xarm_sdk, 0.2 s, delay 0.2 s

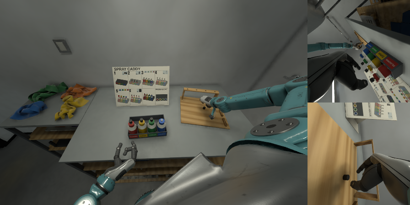R 365 -659 59, 10 -56 -83, 99 3 10, 17, tips 15 24 124, 15 69 125, 7 44 74. L 352 -48 142, 91 -40 -9, 40 92 0, 23, tips 15 -20 124, 15 -74 125, 6 -44 74. Base. Head -32 45. Camera 115 -44 615, 60 -38 -70, -54 -84 0
right.set_servo_cartesian([365.1, -658.8, 59.1, 173.0, 33.7, 87.8])
right.set_gripper_position(151)
right.move_thumb(15.0, 24.4, 124.3)
right.move_index(15.2, 69.4, 125.1)
right.move_middle(6.7, 43.5, 74.1)
left.set_servo_cartesian([351.7, -47.6, 142.3, 179.1, 84.9, 155.5])
left.set_gripper_position(207)
left.move_thumb(14.8, -20.2, 124.2)
left.move_index(15.0, -73.6, 125.1)
left.move_middle(6.3, -43.5, 74.0)
base.move(0.0, 0.0, 0.0)
head.move(-32.4, 44.7)

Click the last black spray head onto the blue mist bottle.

right.set_servo_cartesian([365.5, -654.1, 63.6, 179.0, 20.1, 85.7])
right.move_thumb(15.1, 24.1, 124.3)
right.move_index(15.2, 69.2, 125.0)
right.move_middle(6.6, 43.6, 74.5)
left.set_servo_cartesian([351.8, -47.6, 142.3, 179.0, 84.9, 155.5])
left.set_gripper_position(205)
left.move_thumb(14.6, -20.3, 124.4)
left.move_index(15.3, -72.6, 125.1)
left.move_middle(6.3, -43.6, 74.3)
head.move(-32.5, 44.6)
